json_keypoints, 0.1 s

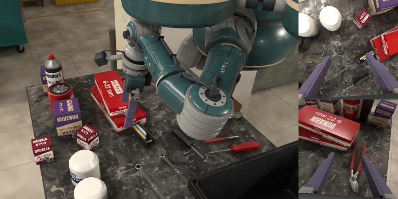R 416 -131 108, 35 70 -63, 89 -45 -1, 61. L 235 295 204, 21 -5 -98, 49 -86 15, 80. Camera -33 851 669, 28 -77 -57, -93 -36 2
{"right": {"points": [374.7, -214.3, 183.7, 380.3, -112.5, 108.6, 452.6, -149.0, 108.2]}, "left": {"points": [210.1, 301.5, 321.2, 259.8, 252.4, 211.6, 210.6, 338.1, 196.5]}}

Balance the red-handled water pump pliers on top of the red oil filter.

{"right": {"points": [372.9, -230.9, 155.3, 393.0, -126.4, 86.7, 460.8, -170.8, 86.7]}}
